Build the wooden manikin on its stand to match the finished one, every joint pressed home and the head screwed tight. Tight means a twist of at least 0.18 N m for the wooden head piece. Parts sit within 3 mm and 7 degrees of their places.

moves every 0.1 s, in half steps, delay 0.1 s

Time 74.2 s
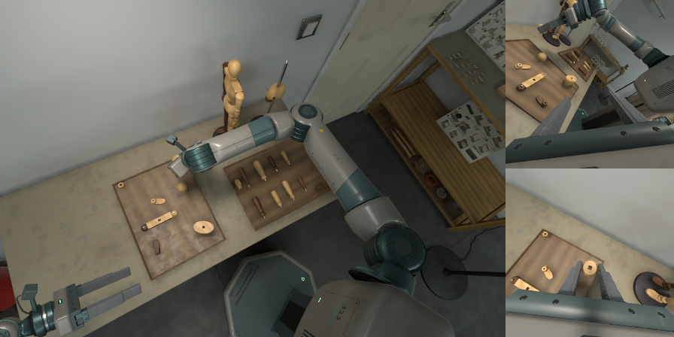C568 R461722338461587530564502577037e566665352 L445700239583539540553424463094e441684144

R556368522499502506500
R559370521499502506500
R563374520499504506500
R569376521499504506500
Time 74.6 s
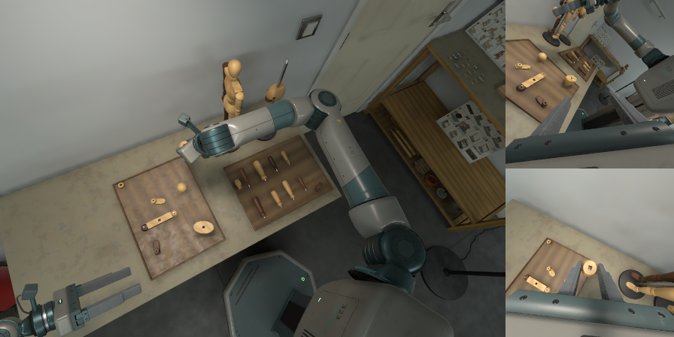C568 R470700342458585530565506576037e575654357 L445701239583539540553424463094e441684144

R573378522499504506500
R578380527500504504500
R581382530498504504500e568444509
R582386533499504502500
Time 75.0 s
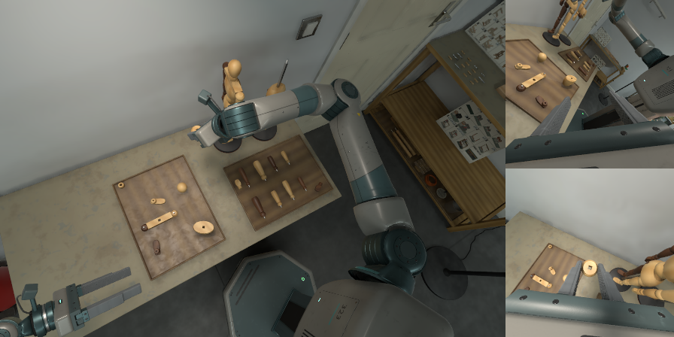C568 R481679346455584531566508574037e586645360 L445700239583539540553424463094e441684144

R585388536499504502500
R589394540499504502500
R595398543500504500500
R597404548498504499500
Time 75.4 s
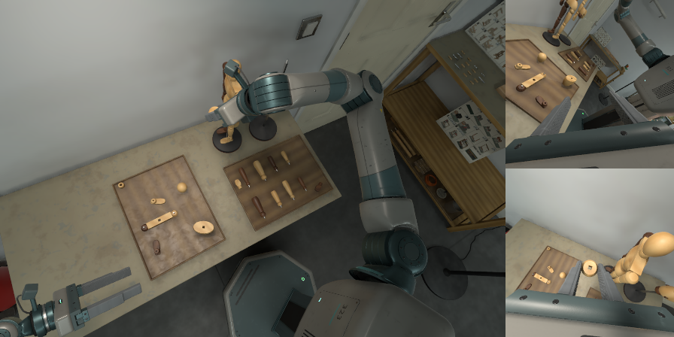C568 R495660352454583532568510573037e599637361 L445701239583539540553424463094e441684144

R597410552499504497500
R600420560500506496500
R604428568500506496500
R605442575501506494500
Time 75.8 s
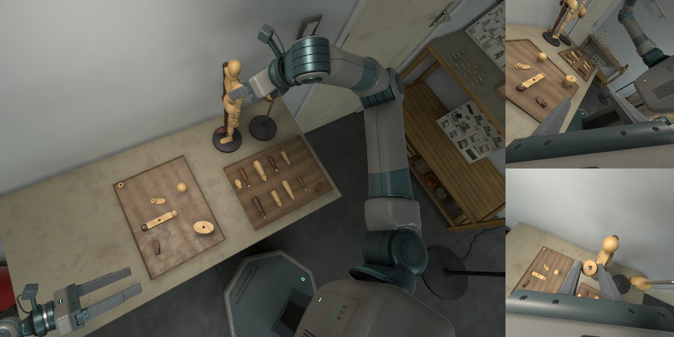C568 R511645362456584532570510571037e611632361 L446700239583539540553424463094e441684144

R603454581499504493500e563490490
R602468587500504489500
R602480593500506489500
R596498597501506487500
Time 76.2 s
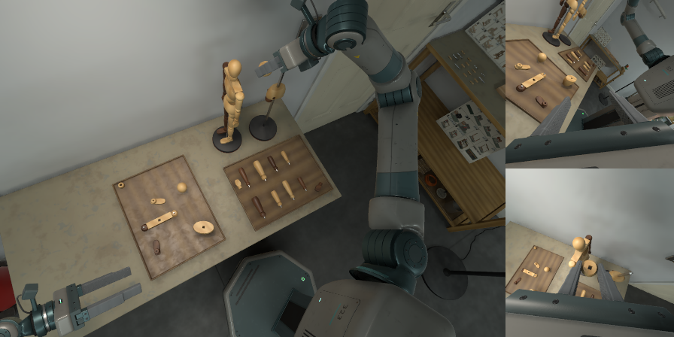C568 R528637376460586532572507569037e622631360 L446700239583539540553424463094e441684144

R587512596501506487500
R571528583502504490500
R553540564501502492500
R532540537502502494500
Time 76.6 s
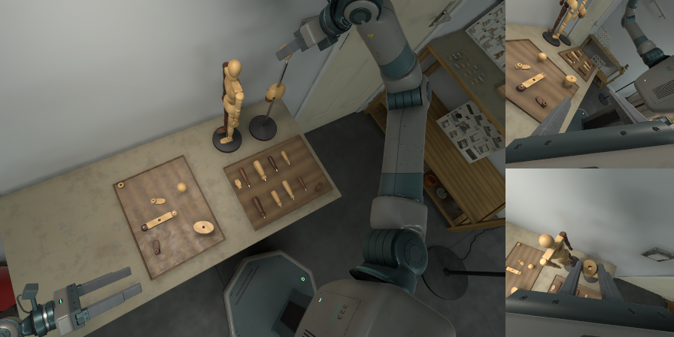C568 R543638392467588533574503567037e630632358 L446701239583539540553424463094e441684144

R516532518
R507518505
R503508499
hold
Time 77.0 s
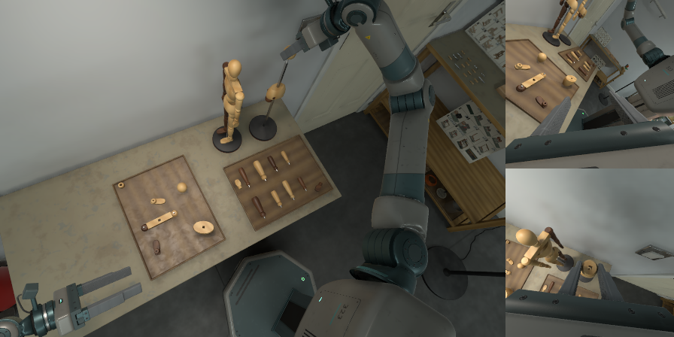C568 R547644398469589534575500567037e634635357 L446700239583539540553424463094e441684144

hold
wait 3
R498496495
R499496493
R499496493
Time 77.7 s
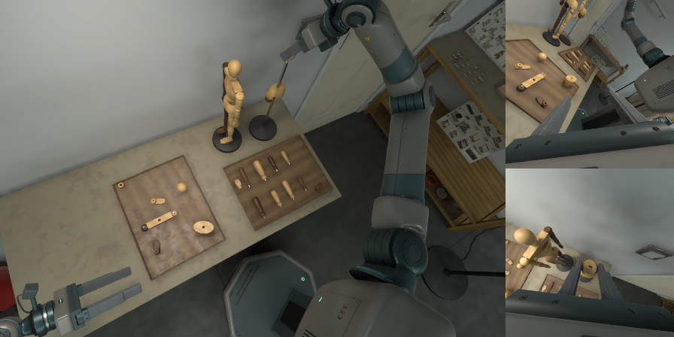C568 R547645398469589534575500567037e634635357 L446700239583539540553424463094e441684144

hold
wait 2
R502498496
R502502496
R503506497502500501500
